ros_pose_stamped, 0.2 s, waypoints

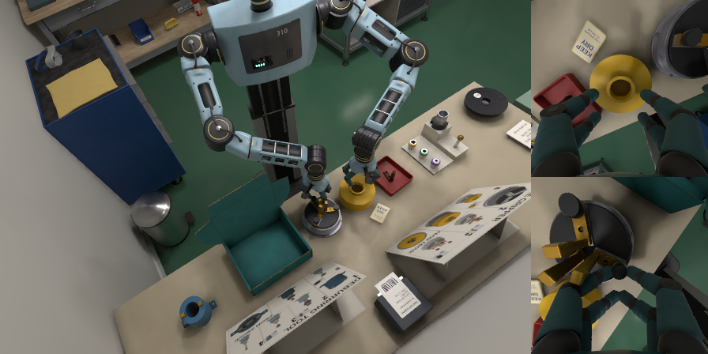R 453 17 98, 0 -1 -100, -74 -67 0, 14, tips 18 -15 131, 19 15 131, -19 5 127, -19 -6 128. L 463 179 128, 0 0 -100, -24 -97 0, 53, tips 19 35 131, 19 -35 131, -19 -34 131, -19 35 131. Base. Camera 997 -176 1138, -55 3 -84, 27 95 -15
right_pose: {position: {x: 0.4525, y: 0.0174, z: 0.0982}, orientation: {x: 0.914, y: -0.405, z: 0.000, w: 0.003}}
right_gripper: {position: 0.0143}
right_thumb: {thumb_x: 0.0184, thumb_y: -0.0151, thumb_z: 0.1305}
right_index: {index_x: 0.0186, index_y: 0.0154, index_z: 0.1308}
right_middle: {middle_x: -0.0186, middle_y: 0.0050, middle_z: 0.1275}
right_ring: {ring_x: -0.0186, ring_y: -0.0064, ring_z: 0.1275}
left_pose: {position: {x: 0.4632, y: 0.1791, z: 0.1280}, orientation: {x: -0.992, y: 0.122, z: 0.000, w: 0.000}}
left_gripper: {position: 0.0533}
left_thumb: {thumb_x: 0.0188, thumb_y: 0.0347, thumb_z: 0.1308}
left_index: {index_x: 0.0186, index_y: -0.0348, index_z: 0.1310}
left_middle: {middle_x: -0.0186, middle_y: -0.0345, middle_z: 0.1309}
left_ring: {ring_x: -0.0186, ring_y: 0.0347, ring_z: 0.1309}
base: {forward: 0.0000, left: 0.0000, turn_left: 0.000}

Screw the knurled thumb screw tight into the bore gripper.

right_pose: {position: {x: 0.4525, y: 0.0169, z: 0.0985}, orientation: {x: 0.914, y: -0.405, z: -0.001, w: 0.000}}
right_gripper: {position: 0.0000}
right_thumb: {thumb_x: 0.0184, thumb_y: -0.0083, thumb_z: 0.1287}
right_index: {index_x: 0.0186, index_y: 0.0043, index_z: 0.1268}
right_middle: {middle_x: -0.0186, middle_y: 0.0021, middle_z: 0.1265}
right_ring: {ring_x: -0.0186, ring_y: -0.0036, ring_z: 0.1266}
left_pose: {position: {x: 0.4629, y: 0.1788, z: 0.1282}, orientation: {x: -0.992, y: 0.122, z: 0.000, w: 0.001}}
left_gripper: {position: 0.0536}
left_thumb: {thumb_x: 0.0188, thumb_y: 0.0346, thumb_z: 0.1305}
left_middle: {middle_x: -0.0186, middle_y: -0.0348, middle_z: 0.1309}
left_ring: {ring_x: -0.0186, ring_y: 0.0340, ring_z: 0.1317}
base: {forward: 0.0000, left: -0.0001, turn_left: 0.000}
